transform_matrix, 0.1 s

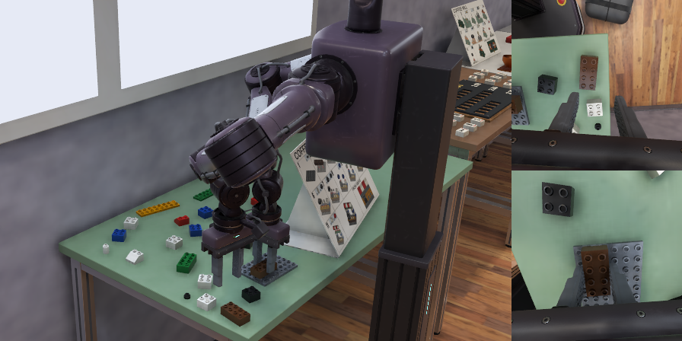R 212 107 37, 0 0 -100, 97 -25 0, 31. L 212 299 110, 0 0 -100, 33 94 0, 45. Base. Camera -377 1435 917, 39 -83 -40, -90 -44 4
right matrix: 0.254 0.967 0.000 0.212 0.967 -0.254 0.003 0.107 0.003 0.000 -1.000 0.037; gripper: 0.031
left matrix: -0.943 0.332 0.002 0.212 0.332 0.943 0.003 0.299 -0.001 0.003 -1.000 0.110; gripper: 0.045
base: 0.000 0.000 0.000

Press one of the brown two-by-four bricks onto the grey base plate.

right matrix: 0.258 0.966 0.000 0.213 0.966 -0.258 0.002 0.106 0.002 -0.001 -1.000 0.036; gripper: 0.000
left matrix: -0.943 0.332 0.002 0.212 0.332 0.943 0.004 0.299 -0.001 0.004 -1.000 0.110
